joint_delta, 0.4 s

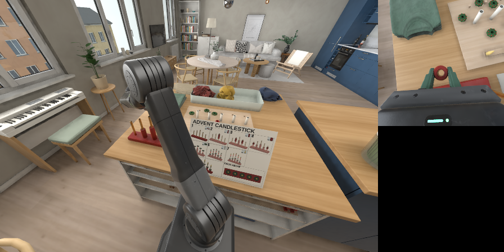R joints -55 42 71 -32 56 -102, 550 425 196, 49 -7 -87, -13 -99 0, 32. Torso joints 455. Base. Head 15 40. Camera -87 24 666, 74 19 -65, 25 -97 0

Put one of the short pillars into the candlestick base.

R413516450510538504494 B500500500 E499500
